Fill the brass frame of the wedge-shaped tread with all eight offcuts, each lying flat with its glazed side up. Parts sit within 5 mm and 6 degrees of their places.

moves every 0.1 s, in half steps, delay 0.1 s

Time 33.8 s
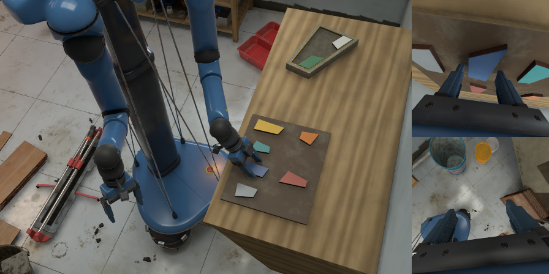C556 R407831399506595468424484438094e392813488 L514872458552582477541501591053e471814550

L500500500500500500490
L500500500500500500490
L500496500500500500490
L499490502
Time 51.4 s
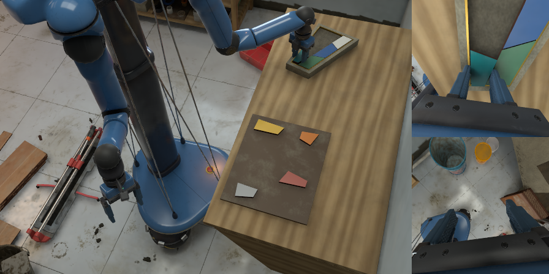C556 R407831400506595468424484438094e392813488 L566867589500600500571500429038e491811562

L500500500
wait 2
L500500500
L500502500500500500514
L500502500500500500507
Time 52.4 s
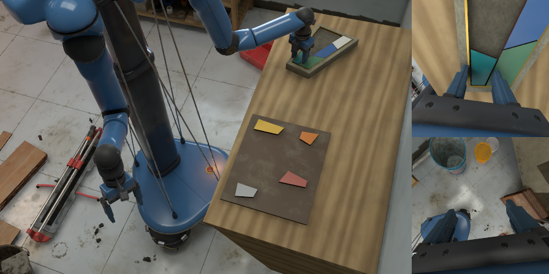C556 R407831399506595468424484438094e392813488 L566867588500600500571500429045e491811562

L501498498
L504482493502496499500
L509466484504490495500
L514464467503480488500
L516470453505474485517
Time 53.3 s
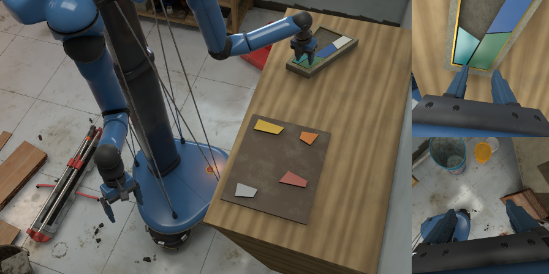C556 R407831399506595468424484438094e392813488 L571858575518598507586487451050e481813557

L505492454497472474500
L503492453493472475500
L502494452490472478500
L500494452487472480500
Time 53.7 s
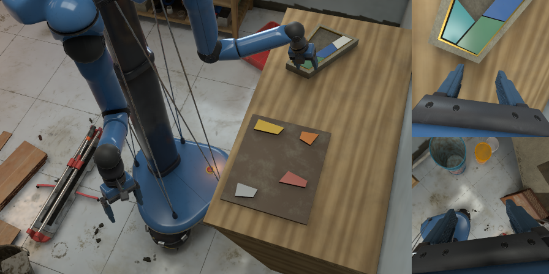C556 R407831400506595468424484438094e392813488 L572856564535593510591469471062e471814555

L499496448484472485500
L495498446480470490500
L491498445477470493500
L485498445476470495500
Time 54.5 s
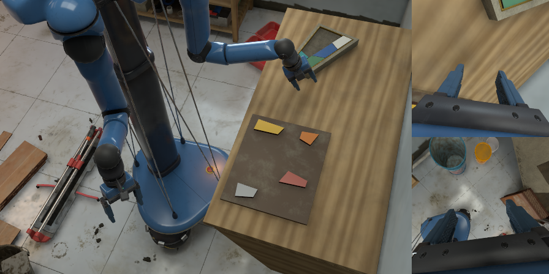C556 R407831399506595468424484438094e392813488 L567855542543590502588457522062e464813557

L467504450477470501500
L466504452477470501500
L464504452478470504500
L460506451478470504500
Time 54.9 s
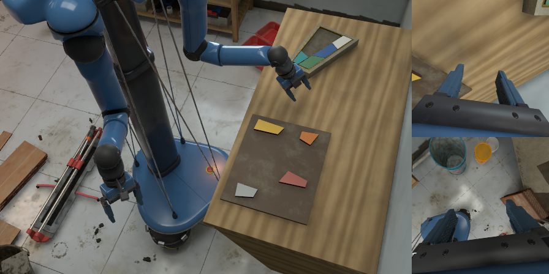C556 R407831399506595468424484438094e392813488 L559856530543590496578465551062e459813560

L458506450476470503500
L455508453476470503500
L451510454477472499500
L445510454476472497500
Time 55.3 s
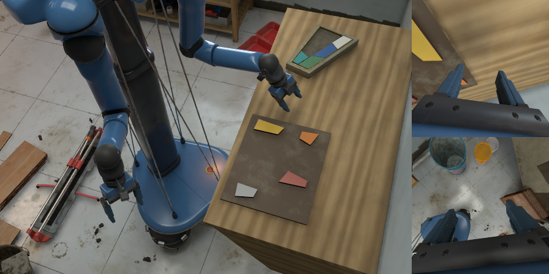C556 R407831399506595468424484438094e392813488 L550858519543590491564477573062e455812565

L442510456473472498500
L442514458473472498500
L444518463477476499500
L451522469479480500500
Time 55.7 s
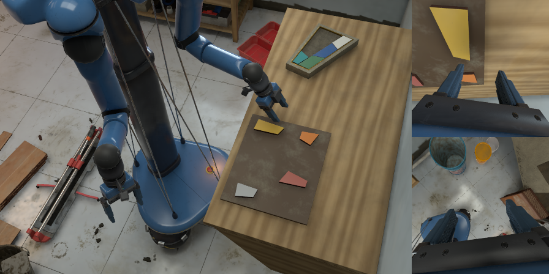C556 R407831400506595468424484438094e392813488 L537861509547587484547491588062e452809575

L467522478484486499500
L481522488489492501500
L489514495
hold
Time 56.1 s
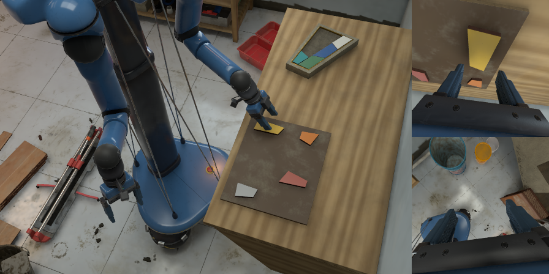C556 R407831400506595468424484438094e392813488 L531865505549585480538500593062e452809579

L500500500500500500500
hold
L500502500
L500510500
L501520498
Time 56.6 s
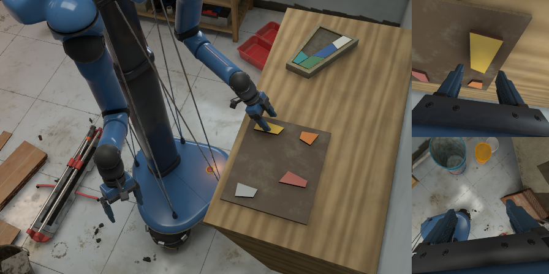C556 R407831399506595468424484438094e392813488 L530866505549585480538500593062e452809579

L499524498
L498524499
L500518500
L498510499
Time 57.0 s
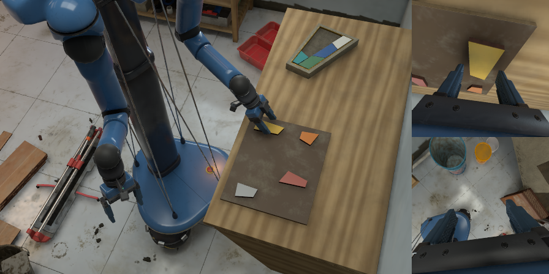C556 R407831399506595468424484438094e392813488 L530871504549585480538500593062e453809578

L498504499
hold
hold
L500498500502498501460
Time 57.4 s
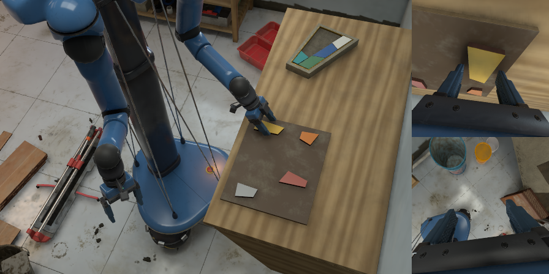C556 R407831400506595468424484438094e392813488 L530872504549585480538500593062e453809579

L500498500502498501460
L500500500500500500460
hold
L500500500500500500460
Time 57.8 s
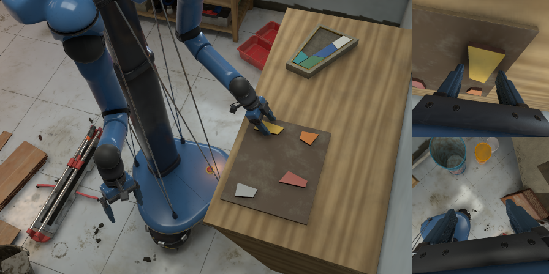C556 R407831399506595468424484438094e392813488 L530872504549585480537500593050e453809578

L500500500500500500460
L500498500500500500490
L500492500500500500490
L500484500500500500490
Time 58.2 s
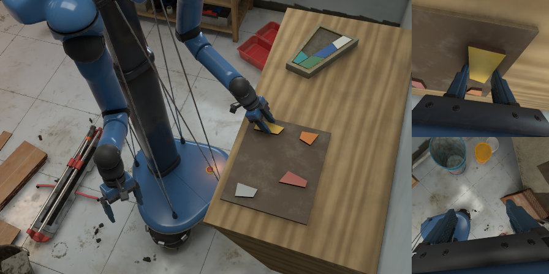C556 R407831400506595468424484438094e392813488 L530872504549585481537500593044e453809578

L500472500
L500464500
L500468500
L500478500
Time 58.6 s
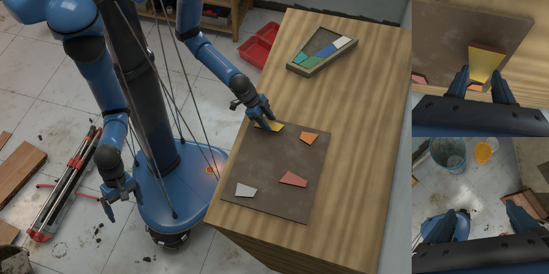C556 R407831399506595468424484438094e392813488 L530866504549585480537500593044e453809579

hold
hold
hold
L519490508
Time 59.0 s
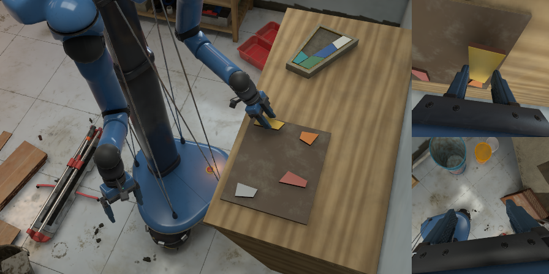C556 R407831399506595468424484438094e392813488 L530864504549585481537500593044e453809579

L539482516
L562480525500502500500
L582482533
L595484539501502498500
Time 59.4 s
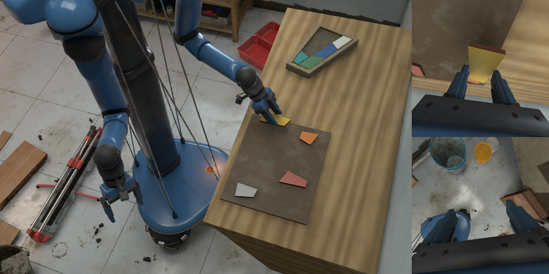C556 R407831400506595468424484438094e392813488 L540860508548585480539500592044e451810570

L598486544
L597488547
L593490551500502500500
L591492552
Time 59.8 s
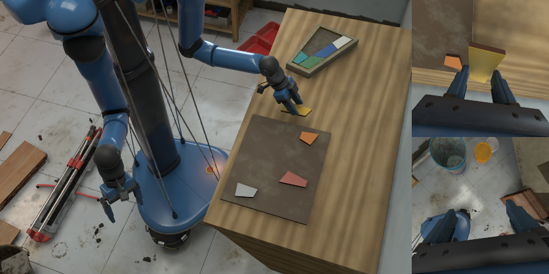C556 R407831399506595468424484438094e392813488 L559858517549585479539500592044e457812561

L591490552501502498500
L590490556
L591492560502502501500
L590492562
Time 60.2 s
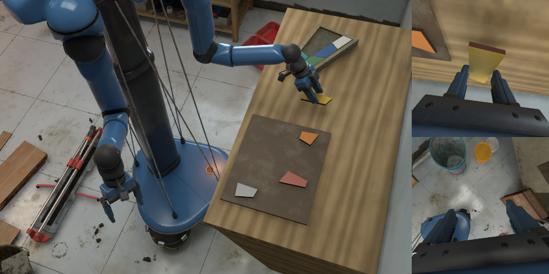C556 R407831399506595468424484438094e392813488 L582856530548585478541500591044e477813555

L585492565500502500500
L578494569500504500500
L574496574
L570496579501502498500
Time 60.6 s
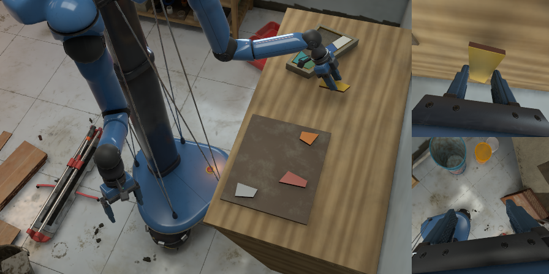C556 R407831399506595468424484438094e392813488 L599855543547585477544500590044e491811556

L567494584501502498500
L559496589500502500500
L550498592502504501500
L537498599502504501500
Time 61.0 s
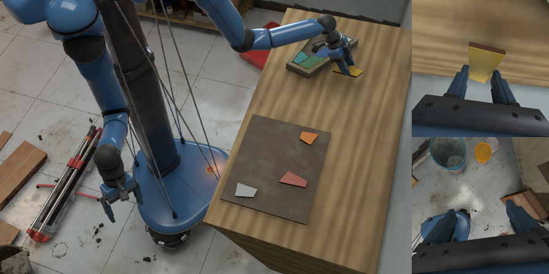C556 R407831399506595468424484438094e392813488 L615855564547585475546500589044e510804564

L526498604500504500500
L508502607
L493504607501502498500
L478506604502504499500
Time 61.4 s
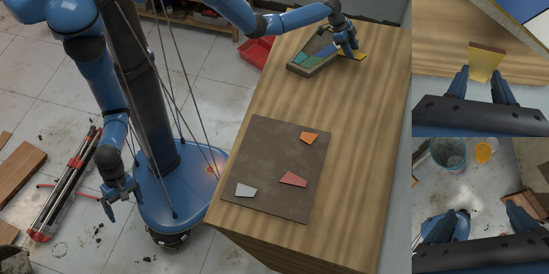C556 R407831399506595468424484438094e392813488 L619855584546585474548500588044e517799572

L468506601502504501500
L461508597500504500500
L456508593
L453512580500502500500
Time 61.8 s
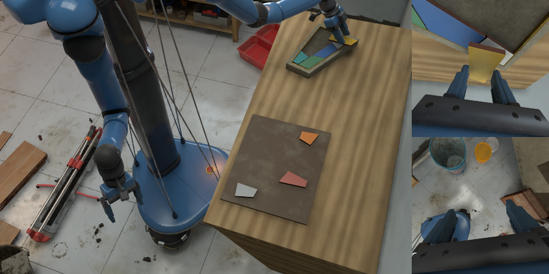C556 R407831400506595468424484438094e392813488 L612857609546585473551500586044e517795585

L458516565
L470518543
L482518524502502501500
L491510510
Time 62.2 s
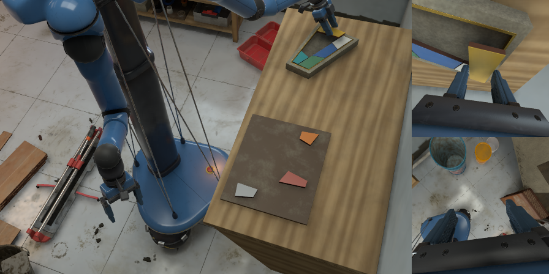C556 R407831400506595468424484438094e392813488 L604861622546585472552500585044e516794590

L497502503
hold
hold
L498504499498498501500
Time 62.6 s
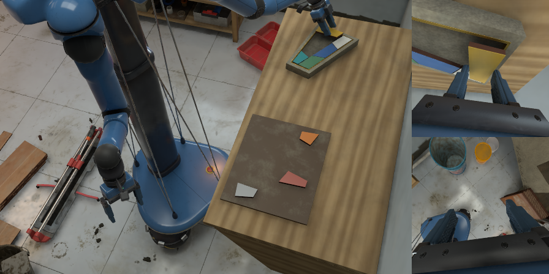C556 R407831399506595468424484438094e392813488 L603862623545585473553499585044e515794591

L498508499
L499510502
L501508502
L500508500
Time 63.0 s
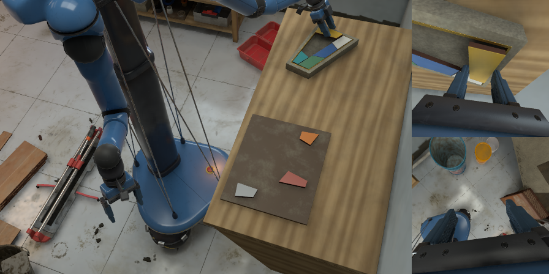C556 R407831400506595468424484438094e392813488 L603865623545585472552501585044e516793592

L498506499
hold
hold
hold
L501500502
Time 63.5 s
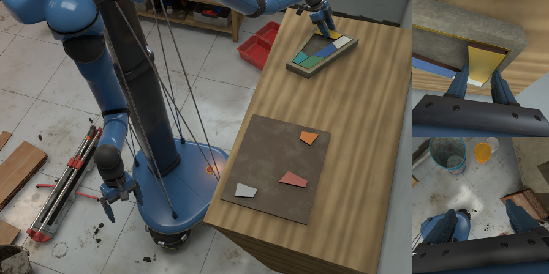C556 R407831400506595468424484438094e392813488 L603865623545585472552501585044e516793592

hold
L501500502
L500502500500502500515
L500502500500502500507
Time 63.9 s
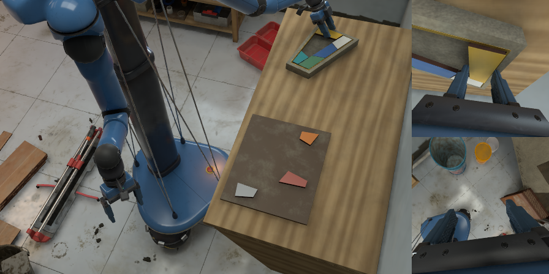C556 R407831400506595468424484438094e392813488 L603866623545585472553501585044e517792592

hold
hold
hold
L500500500
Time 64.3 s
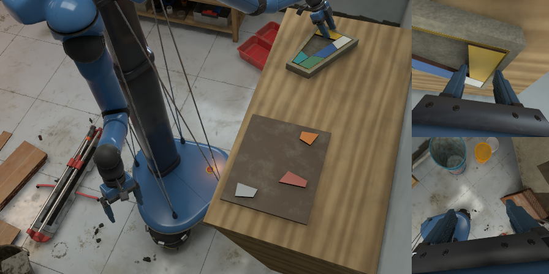C556 R407831400506595468424484438094e392813488 L603866623545585472553501585051e518791593

L501496498500498500500
L497484491499496502500
L490470476496494505500
L484466447492486512500
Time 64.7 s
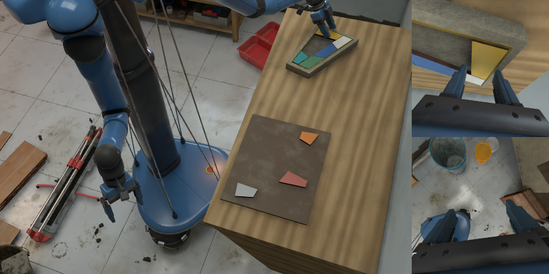C556 R407831400506595468424483438094e392813488 L602863621544585472550502586051e515795589

L478466420489478516524
L472474406485476516500
L467480400483474516500
L471486402480472513500
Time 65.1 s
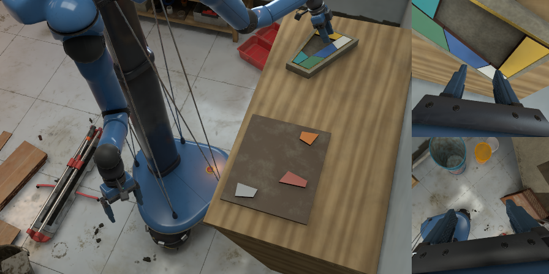C556 R407831399506595468424484438094e392813488 L597856602539588471533516593051e506804577

L474490405476472510500
L474494405476474510500
L472496406476476510500
L472498406478474512500
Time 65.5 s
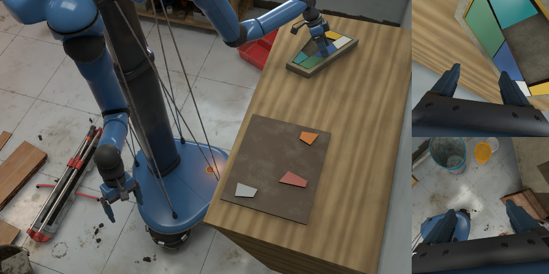C556 R407831400506595468424483438094e392813488 L591855581539585465511534593075e496809567

L470498404480474513500
L470500404481476515500
L472502404480474517500
L472504404482474518500
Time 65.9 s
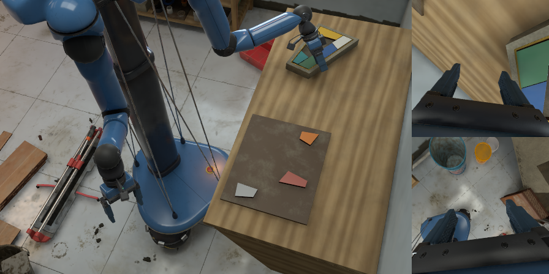C556 R407831399506595468424484438094e392813488 L584855560537584460488547587075e486812560

L468508403482476518500
L470508404484474520500
L474506405487474521500
L475506409493476523500
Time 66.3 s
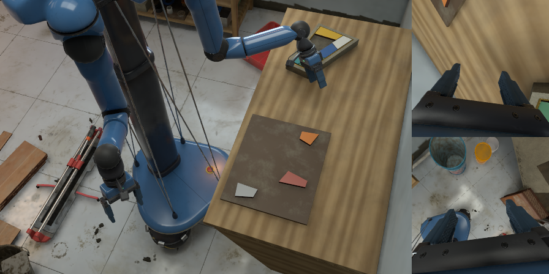C556 R407831400506595468424484438094e392813488 L579856541533584458466552578075e481813557

L476508413499476525500
L477508422505478525500
L479506431512480524500
L481508436515480525500
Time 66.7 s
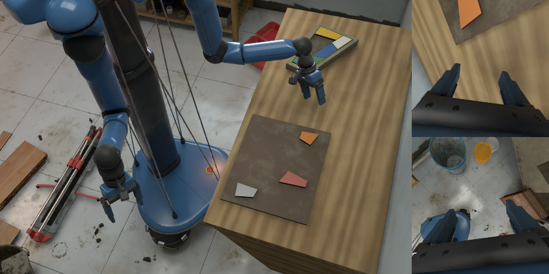C556 R407831399506595468424484438094e392813488 L573858521523591466442540571075e481813554

L481510438516480524500
L483508439518480522500
L485508439521480521500
L483510437522480519500
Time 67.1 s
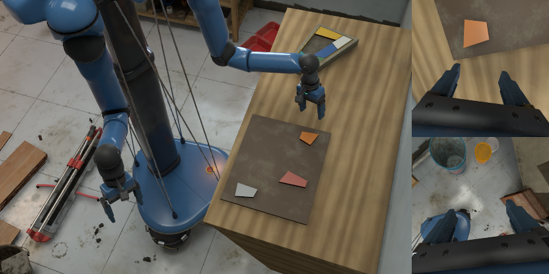C556 R407831400506595468424484438094e392813488 L569860509512597481428522566075e487812550

L481514436520478516500
L481516438517478513500
L481518444514482510500
L485520460508486507500
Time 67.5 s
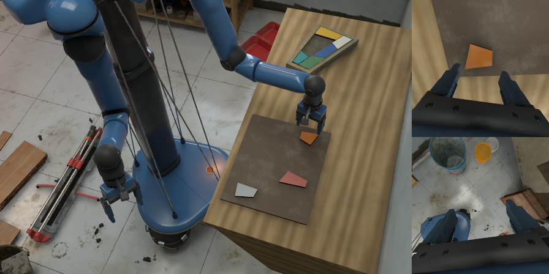C556 R407831399506595468424484438094e392813488 L565864493501600498416502554075e497808538

L492520477503492503500
L497512491
hold
hold
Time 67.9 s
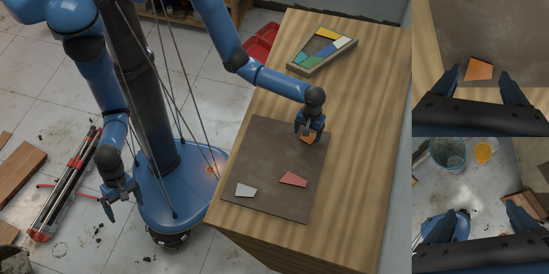C556 R407831399506595468424484438094e392813488 L564867490500600500414500550075e498807536

hold
L500510500
L500520500500498500500
L502526501
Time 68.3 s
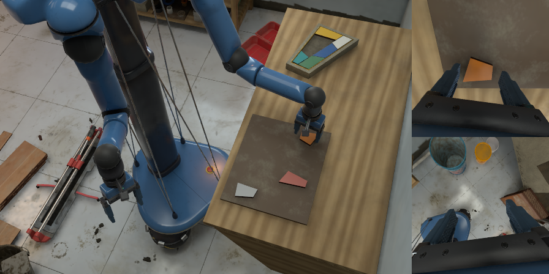C556 R407831399506595468424484438094e392813488 L564869490500600500413500550075e498807536

L502524501
L500518500
L500510500
L498506499
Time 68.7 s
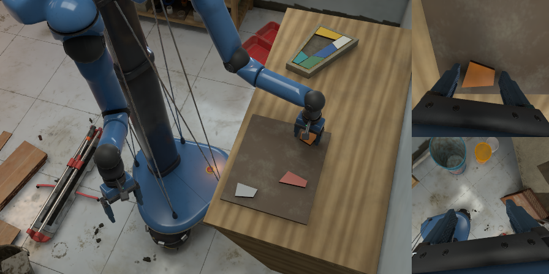C556 R407831399506595468424484438094e392813488 L564873490500600500413500550075e499807536

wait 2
L500498500500500500460
L500498500500500500460
L500498500500500500460
hold
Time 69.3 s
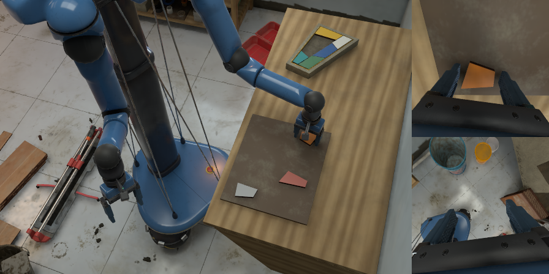C556 R407831399506595468424484438094e392813488 L564874490500600500413500550075e499807536

L500500500
L500500500500500500460
L500500500500500500490
L500500500500500500490
L500498500500500500490
L499492502
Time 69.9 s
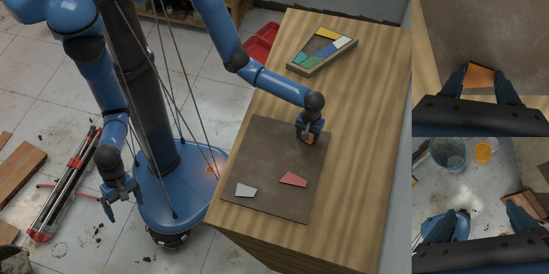C556 R407831399506595468424484438094e392813488 L564874490500600500413500550056e499807536

L499484502
L500474500
L500464500
L498468499
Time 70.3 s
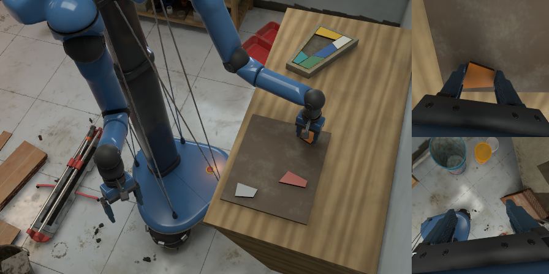C556 R407831399506595468424484438094e392813488 L564869490500600500413500550056e498807536

L498480499
L500490500
hold
hold
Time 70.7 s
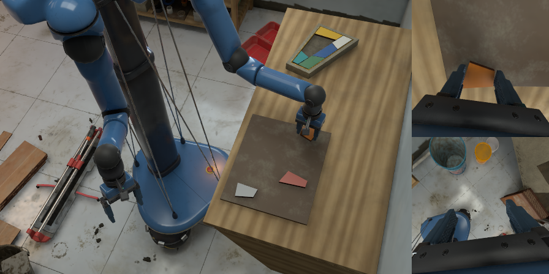C556 R407831399506595468424484438094e392813488 L564865490500600500413500550056e498807536

hold
L500488515499502498500
L502476534497502495500
L507472561493504488500
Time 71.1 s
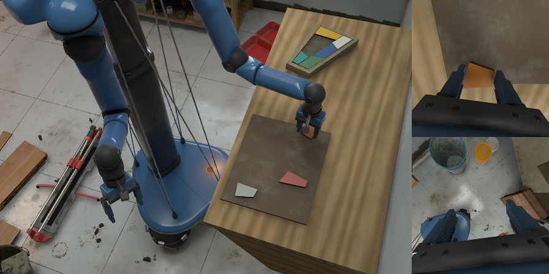C556 R407831399506595468424484438094e392813488 L564863493502600498414502551056e496808538

L509476582490506478500
L509482588490506472500
L510486586491504466500
L510490584494504465500
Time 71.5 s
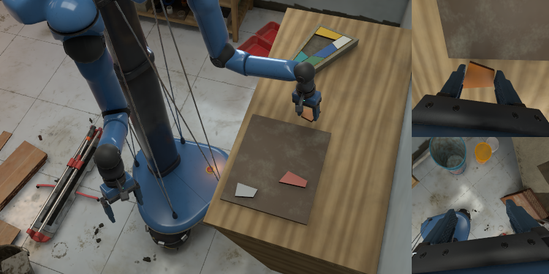C556 R407831400506595468424484438094e392813488 L566859512521597490419523553056e482813550

L510492586498504466500
L509492595504504472500
L511494603511504478500
L512496608514504488500
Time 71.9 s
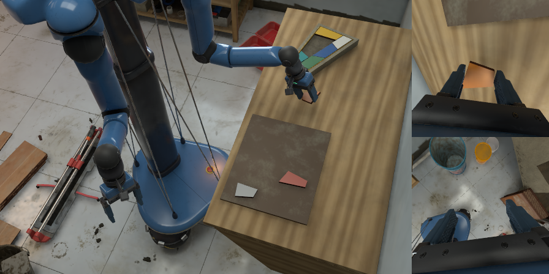C556 R407831399506595468424484438094e392813487 L568857533541591490427539557056e467814556

L511500610516504494500
L509502611517504499500
L509502611516502503500
L512502606515502513500
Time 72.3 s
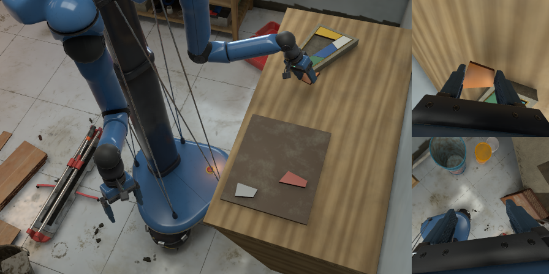C556 R407831400506595468424484438094e392813488 L571857557543590499430534563056e466814555

L514504600513504525500
L514504592509504532500
L512504585504504537500
L512506585499506537500
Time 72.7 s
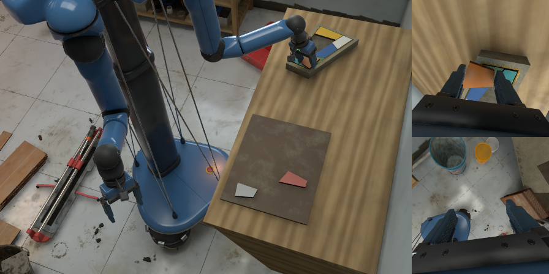C556 R407831399506595468424484438094e392813488 L573858575526596504427517567056e477813557

L512510585496506536500
L510514580496504528500
L508516571497504518500
L506520550497504510500
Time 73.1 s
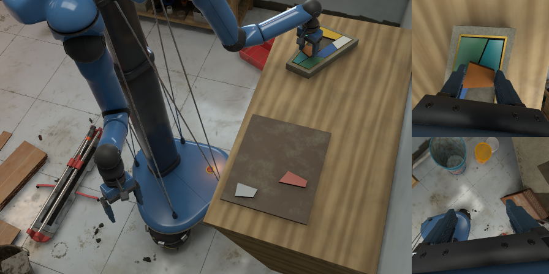C556 R407831400506595468424484438094e392813488 L575862595502600500428501570056e500808567

L503518526
L502510509
hold
hold
